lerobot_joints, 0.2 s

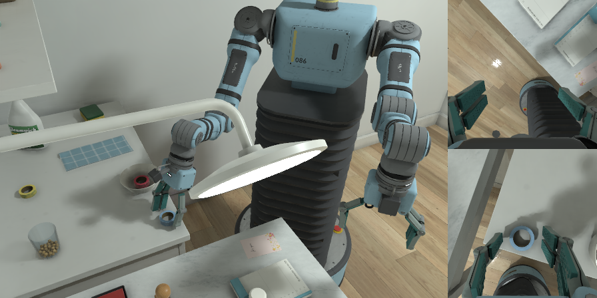R joints 37 5 79 -4 -98 -156, 534 -285 776, 30 -16 -94, -47 -88 0, 71. L joints 70 0 45 0 -115 0, 553 212 901, 0 0 -100, 0 -100 0, 120. Torso joints 263. Camera 1160 95 1507, -76 -27 -59, -33 94 0
{"right_j1.pos": 36.9, "right_j2.pos": 5.4, "right_j3.pos": 78.5, "right_j4.pos": -4.4, "right_j5.pos": -97.6, "right_j6.pos": -155.6, "right_grip.pos": 59, "left_j1.pos": 69.7, "left_j2.pos": 0.0, "left_j3.pos": 45.4, "left_j4.pos": 0.0, "left_j5.pos": -115.1, "left_j6.pos": 0.0, "left_grip.pos": 100, "t1.pos": 263.4}

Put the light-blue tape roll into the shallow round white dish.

{"right_j1.pos": 37.0, "right_j2.pos": 5.4, "right_j3.pos": 78.4, "right_j4.pos": -4.4, "right_j5.pos": -97.5, "right_j6.pos": -155.6, "right_grip.pos": 28, "left_j1.pos": 69.7, "left_j2.pos": 0.0, "left_j3.pos": 45.4, "left_j4.pos": 0.0, "left_j5.pos": -115.1, "left_j6.pos": 0.0, "left_grip.pos": 100, "t1.pos": 263.4}
